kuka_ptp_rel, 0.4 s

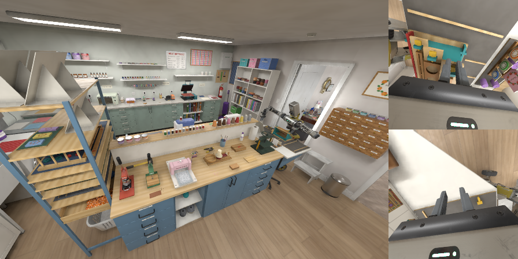R joints 113 51 -103 98 -79 93 -61, 462 -260 117, 4 -4 -100, -96 -27 -3, 30. L joints 134 90 -100 123 -64 109 -30, 287 346 175, 6 -16 -98, 94 34 0, 13. Torso joints 356. Base. Camera 2055 2062 1199, -8 -87 -49, -100 6 5

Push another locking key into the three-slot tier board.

L: PTP_REL {A1 1.29, A2 -1.19, A3 2.65, A4 -3.05, A5 2.14, A6 3.75, A7 -0.23}
